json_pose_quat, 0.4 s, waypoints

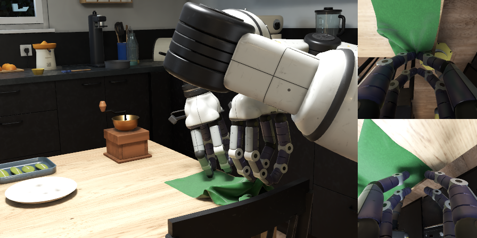R 742 -50 783, -26 -9 -96, 33 -94 0, 44, tips 29 -35 234, 29 35 234, -29 34 235, -29 -34 235. L 538 100 833, -12 6 -99, -45 -89 0, 0, tips 30 10 236, 29 -14 235, -29 -10 236, -29 10 236. Camera 131 1174 1232, 51 -83 -21, -85 -52 -2
{"right": {"position": [0.742, -0.050, 0.783], "rotation": [0.022, 0.976, 0.166, -0.137], "gripper": 0.044, "thumb": [0.029, -0.035, 0.234], "index": [0.029, 0.035, 0.234], "middle": [-0.029, 0.034, 0.235], "ring": [-0.029, -0.034, 0.235]}, "left": {"position": [0.538, 0.100, 0.833], "rotation": [0.017, -0.970, 0.231, 0.067], "gripper": 0.000, "thumb": [0.030, 0.010, 0.236], "index": [0.029, -0.014, 0.235], "middle": [-0.029, -0.010, 0.236], "ring": [-0.029, 0.010, 0.236]}}

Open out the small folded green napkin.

{"right": {"position": [0.744, -0.056, 0.784], "rotation": [0.022, 0.976, 0.165, -0.138], "gripper": 0.045, "index": [0.029, 0.036, 0.235]}, "left": {"thumb": [0.030, -0.004, 0.230], "index": [0.029, 0.004, 0.227], "middle": [-0.029, 0.011, 0.227], "ring": [-0.029, -0.010, 0.227]}}
